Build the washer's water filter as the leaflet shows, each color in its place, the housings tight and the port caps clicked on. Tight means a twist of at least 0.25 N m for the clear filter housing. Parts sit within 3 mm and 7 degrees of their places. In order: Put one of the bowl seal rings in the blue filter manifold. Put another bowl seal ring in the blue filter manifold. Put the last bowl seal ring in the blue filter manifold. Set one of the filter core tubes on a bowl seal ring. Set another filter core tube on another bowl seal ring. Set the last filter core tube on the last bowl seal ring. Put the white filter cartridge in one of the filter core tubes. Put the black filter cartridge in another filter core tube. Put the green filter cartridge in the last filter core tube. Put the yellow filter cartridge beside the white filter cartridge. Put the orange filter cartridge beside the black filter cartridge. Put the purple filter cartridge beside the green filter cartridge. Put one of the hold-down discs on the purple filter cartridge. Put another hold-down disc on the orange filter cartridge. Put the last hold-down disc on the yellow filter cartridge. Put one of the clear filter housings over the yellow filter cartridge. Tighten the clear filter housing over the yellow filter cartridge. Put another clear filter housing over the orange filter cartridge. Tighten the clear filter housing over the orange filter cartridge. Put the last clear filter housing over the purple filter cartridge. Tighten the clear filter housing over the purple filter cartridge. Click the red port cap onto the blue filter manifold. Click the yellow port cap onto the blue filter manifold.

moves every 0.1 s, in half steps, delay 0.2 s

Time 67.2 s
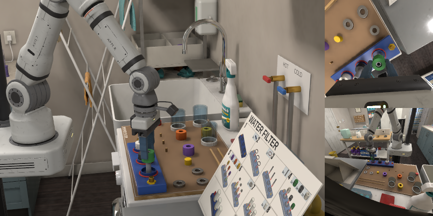C519 R482658578500600500465500406038e427532607

R500530500
R500516500
hold
hold
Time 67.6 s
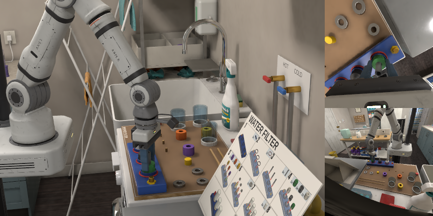C519 R483666578500600500465500406038e431535605

R500500500
hold
R500500500500500500514
R498500500500500500510
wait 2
